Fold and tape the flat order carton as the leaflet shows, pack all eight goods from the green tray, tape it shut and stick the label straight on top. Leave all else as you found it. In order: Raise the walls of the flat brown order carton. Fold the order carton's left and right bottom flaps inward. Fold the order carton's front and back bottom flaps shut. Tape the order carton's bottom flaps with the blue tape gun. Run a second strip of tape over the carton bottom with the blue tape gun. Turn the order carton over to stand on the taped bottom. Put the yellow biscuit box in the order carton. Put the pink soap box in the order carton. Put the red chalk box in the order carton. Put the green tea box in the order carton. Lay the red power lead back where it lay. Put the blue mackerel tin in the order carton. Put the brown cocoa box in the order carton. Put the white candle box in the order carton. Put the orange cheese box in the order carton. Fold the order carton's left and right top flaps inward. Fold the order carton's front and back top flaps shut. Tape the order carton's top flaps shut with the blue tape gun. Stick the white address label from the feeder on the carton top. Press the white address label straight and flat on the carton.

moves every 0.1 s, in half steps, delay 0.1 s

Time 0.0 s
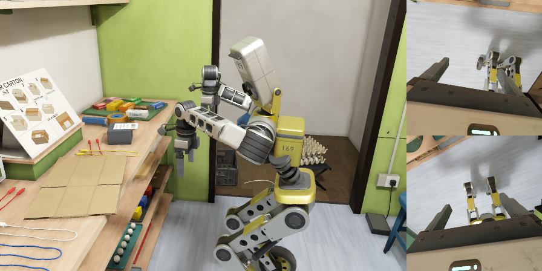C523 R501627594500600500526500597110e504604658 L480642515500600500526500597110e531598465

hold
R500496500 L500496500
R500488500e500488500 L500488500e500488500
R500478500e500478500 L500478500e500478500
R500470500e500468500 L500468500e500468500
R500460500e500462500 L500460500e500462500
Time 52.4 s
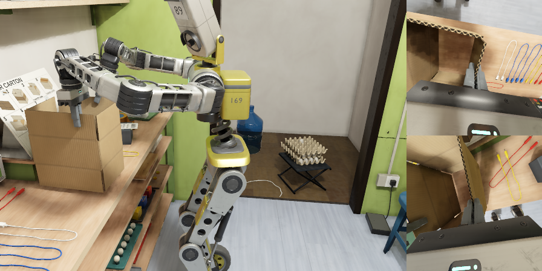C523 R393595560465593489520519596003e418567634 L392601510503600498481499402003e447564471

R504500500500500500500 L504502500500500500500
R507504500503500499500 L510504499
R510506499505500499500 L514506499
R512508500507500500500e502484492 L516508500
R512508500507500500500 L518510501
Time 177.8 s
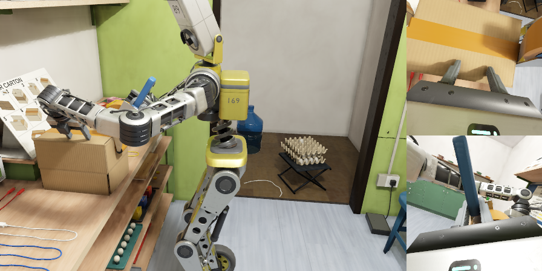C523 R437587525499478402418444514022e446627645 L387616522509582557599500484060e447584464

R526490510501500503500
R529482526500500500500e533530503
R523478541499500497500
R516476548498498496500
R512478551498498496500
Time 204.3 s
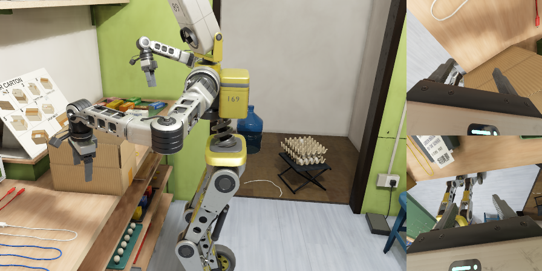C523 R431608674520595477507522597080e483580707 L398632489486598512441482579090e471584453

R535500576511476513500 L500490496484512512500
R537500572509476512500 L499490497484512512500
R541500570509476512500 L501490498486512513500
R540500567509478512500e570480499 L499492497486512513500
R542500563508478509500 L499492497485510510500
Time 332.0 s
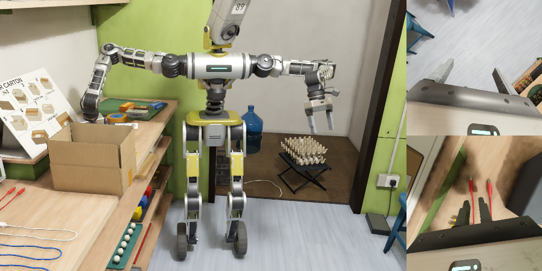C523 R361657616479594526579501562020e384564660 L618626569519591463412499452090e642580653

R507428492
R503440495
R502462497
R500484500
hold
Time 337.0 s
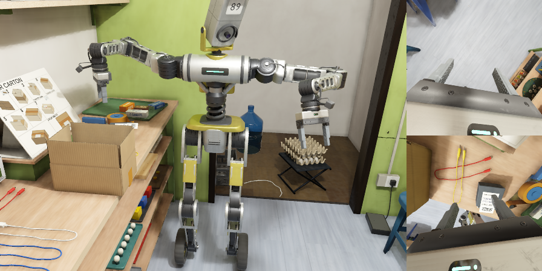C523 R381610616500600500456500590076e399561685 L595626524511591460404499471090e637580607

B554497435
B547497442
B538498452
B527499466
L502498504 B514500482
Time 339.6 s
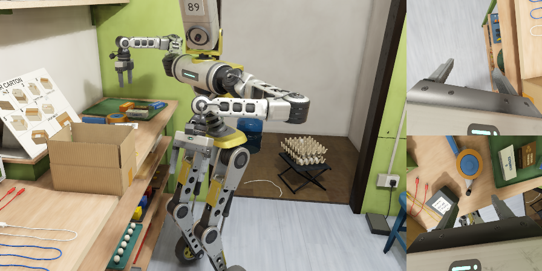C523 R393610686500600500532500595076e455561723 L482626471480591463412499547090e565579497

R507512525500490500500
R512514535500486500500
R513518542500482500500
R513522549500480500500
R516524556500476500500
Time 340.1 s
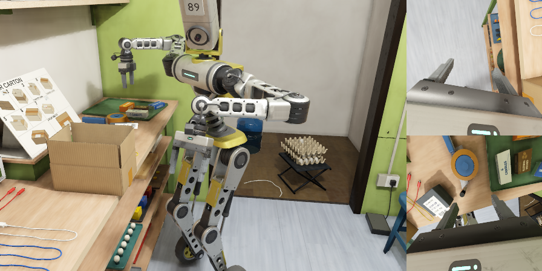C523 R396614695500600500520500598076e463562723 L482626471480591463412499547090e565579497

R521526560500474500500
R520528565500472500500
R522532570500470500500e536518498
R523534573500468500500
R523534576502466501500
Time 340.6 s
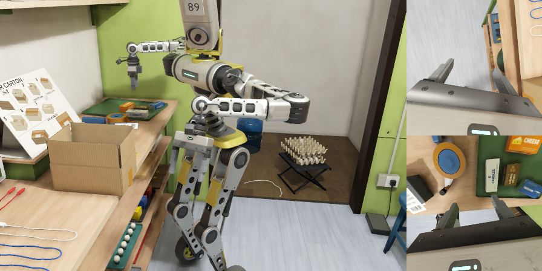C523 R401621710500600500497500600076e472564722 L482626471480591463412499547090e565579497

R525534577502464501500
R525534577500462500500
R524536578500462500500
R521536579500464500500e504488498
R524534578503464499500
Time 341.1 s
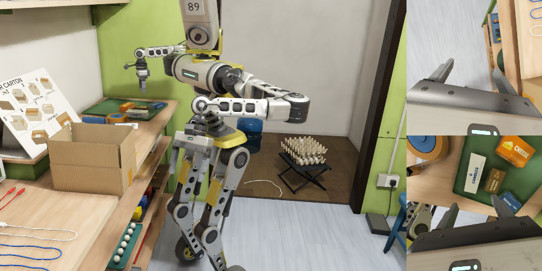C523 R408632734500600499460501592076e478567721 L482626471480591463412499547090e565579497

R525532577503466499500
R523532576502466501500
R521532572500468500500
R519530567500470500500
R518528561500472500500
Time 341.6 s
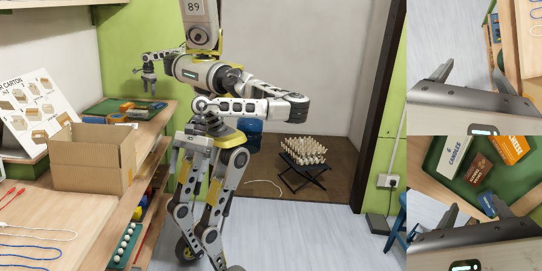C523 R414640752500600500436500577076e478570722 L482626471480591463412499547090e565579497

R516526556502474501500
R515522550502478501500
R514518545502482501500
R511516536501486498500
R507514527501488498500
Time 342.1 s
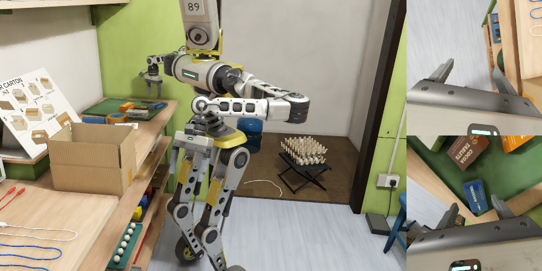C523 R418647767500600500420500560076e473576723 L482626471480591463412499547090e565579497

R503508515
hold
hold
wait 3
R500498500
hold
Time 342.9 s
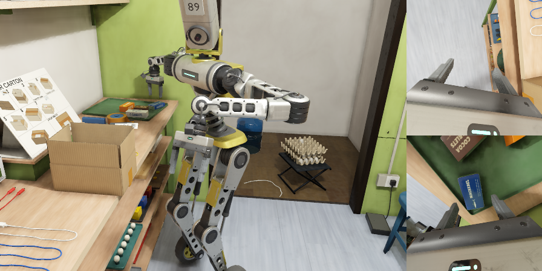C523 R419648771501600500417500556076e471578723 L482626471480591463412499547090e565579497

hold
hold
R499510495500498500497
R498522492
R499530490499500502497
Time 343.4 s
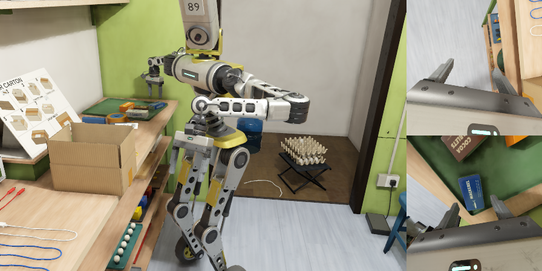C523 R419651770501600500417500555073e471579723 L482626471480591463412499547090e565579497

R499532490
R500536493500498500497
R498538496
R498538499
R501536498
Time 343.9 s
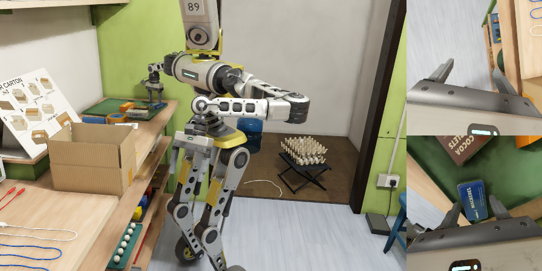C523 R419659768500600500416500555067e471583723 L482626471480591463412499547090e565579497

R500532500
R500524500
R498514499
R500504500
hold
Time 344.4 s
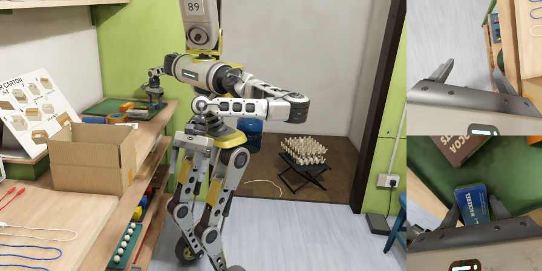C523 R419666768500600500416500555067e469587723 L482626471480591463412499547090e565579497

hold
R500500500500500500493
hold
R500500500500500500493
hold
hold
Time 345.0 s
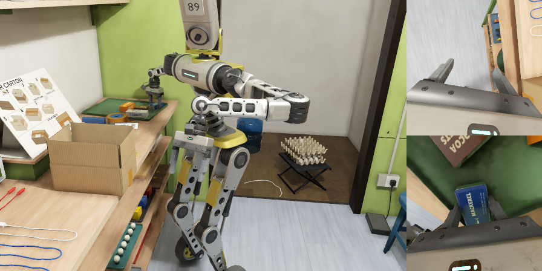C523 R419666768500600500416500555058e469587723 L482626471480591463412499547090e565579497

hold
R500500500500500500493
R500500500500500500504
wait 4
R500472500
R500446500
R500438500
R500444500
R497454494
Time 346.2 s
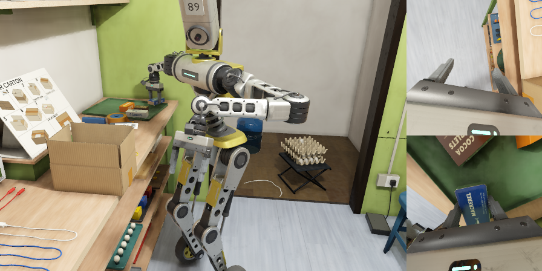C523 R419655768500600500416500555058e472580723 L482626471480591463412499547090e565579497

R494460487
R488462477
R481462468
R475464456500498500500
R472466445500496500500
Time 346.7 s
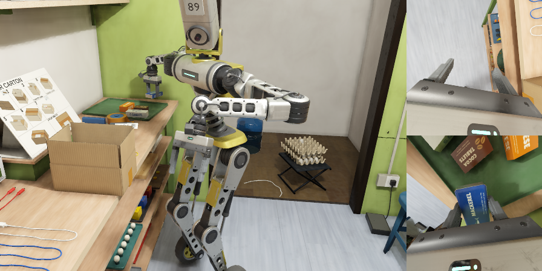C523 R416645764500600500416500555058e474575723 L482626471480591463412499547090e565579497

R466466434500496500500
R461466427500496500500
R457470418
R456472412498496499500
R458474409497494501500
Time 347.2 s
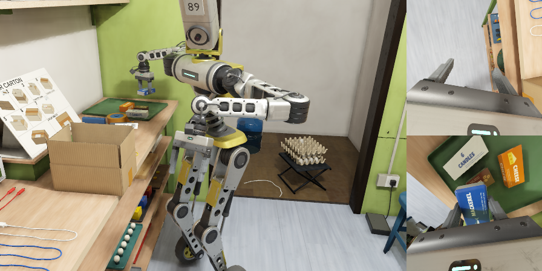C523 R406636745500600501415500552058e474569722 L482626471480591463412499547090e565579497

R459474407499494502500
R462474406500496500500
R466474407498496499500
R472474408498494499500
R477474411500494500500
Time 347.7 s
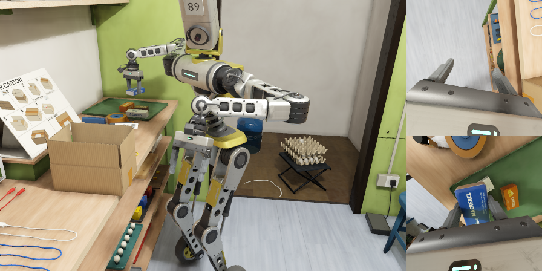C523 R395629720500600500412500548058e467565723 L482626471480591463412499547090e565579497

R478476414500494500500e464502502
R478476414500494500500
R476476413500494500500
R476476410498494499500
R475476407498494499500
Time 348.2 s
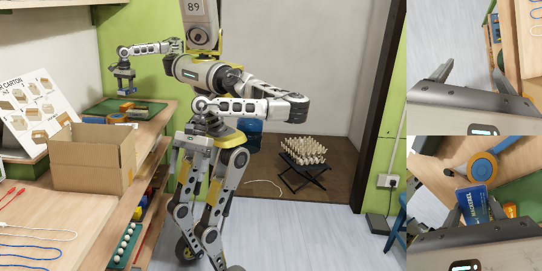C523 R389623695500600501410500543058e455564723 L482626471480591463412499547090e565579497

R476476405500492500500
R477478404499492502500e419518484
R477478404499492502500
R476480405500492500500
R475482407500492500500
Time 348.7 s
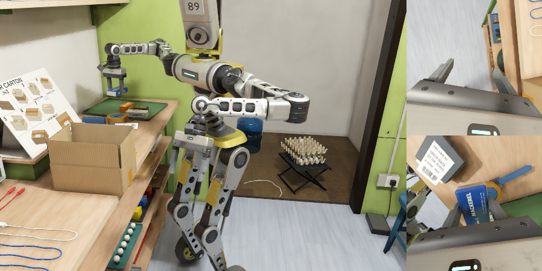C523 R382616669499600500407499537058e434567719 L482626471480591463412499547090e565579497

R472484408500494500500
R474484409500494500500
R476486410498492499500
R476488410497492501500
R477492411499494502500
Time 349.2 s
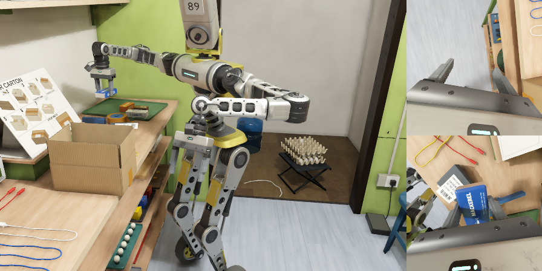C523 R375612644500600501405500530058e409574705 L482626471480591463412499547090e565579497

R480492415500494500500
R488492417500494500500
R497494417500494500500
R508496417500494500500e464500431
R519496414499494502500e470482436
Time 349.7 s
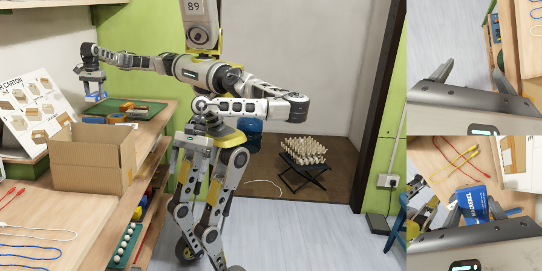C523 R371610618501600501403501524058e391579680 L482626471480591463412499547090e565579497

R528496415499494502500e474474437
R534496416500494500500e478474434 Le501498498
R542496416500494500500
R546498416e486486425
R546498416498496499500e491472428
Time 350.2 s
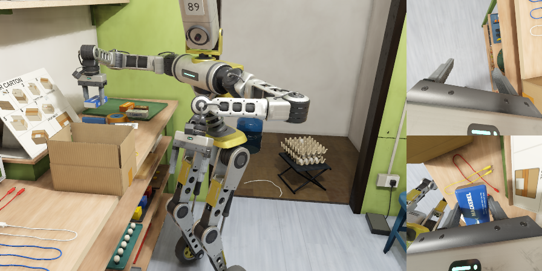C523 R379609597500600501402500519058e386575665 L482626471480591463412499547090e565579497

R545496418498494499500
R544496419
R540500422500496500500
R535498423500496500500
R532498424500496500500
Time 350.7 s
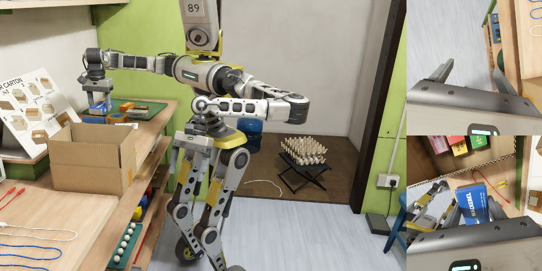C523 R391609574500600501401500515058e385570644 L482626471480591463412499547090e565580497

R527500425499496502500
R523502428e518490432
R520500429498498499500
R518498429498498499500
R517502431500496500500
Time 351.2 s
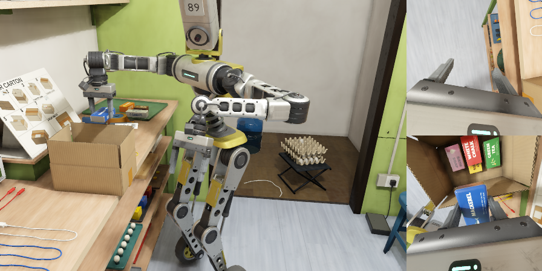C523 R399609552500600501401500512058e391568620 L482626471480591463412499547090e565579497

R516502436
R515500437499498502500
R513500441
R514502443
R512502447
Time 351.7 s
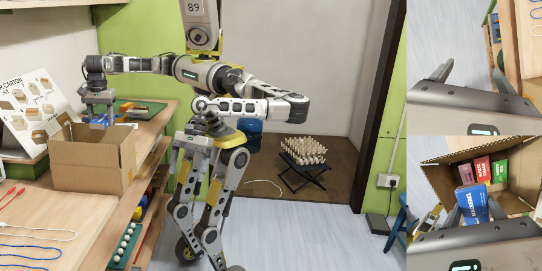C523 R403610534500600501401500510058e401568604 L482626471480591463412499547090e565579497

R507500467500498500500
hold
hold
hold
R501514498
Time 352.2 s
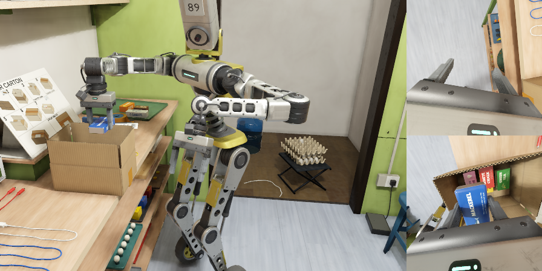C523 R404610529500600501400500510058e405567599 L482626471480591463412499547090e565579497

R504530498
R504552498498502499500e493522505
R505568496497502501500
R506582497
R510588494
